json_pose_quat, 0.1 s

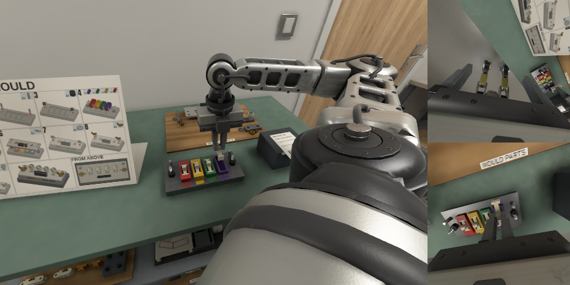R 297 -372 87, 1 -1 -100, -65 -76 0, 11. L 434 41 305, 0 0 -100, 0 -100 0, 110. Base. Head -53 40. Camera 91 -68 403, 46 -62 -64, -80 -60 0
{"right": {"position": [0.297, -0.372, 0.087], "rotation": [0.002, 0.937, -0.349, 0.005], "gripper": 0.011}, "left": {"position": [0.434, 0.041, 0.305], "rotation": [0.000, 1.000, 0.001, 0.000], "gripper": 0.110}, "base": [0.000, 0.000, 0.000], "head": [-0.932, 0.694]}

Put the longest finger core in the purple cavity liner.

{"right": {"position": [0.282, -0.355, 0.083], "rotation": [0.000, 0.943, -0.333, 0.001], "gripper": 0.000}}
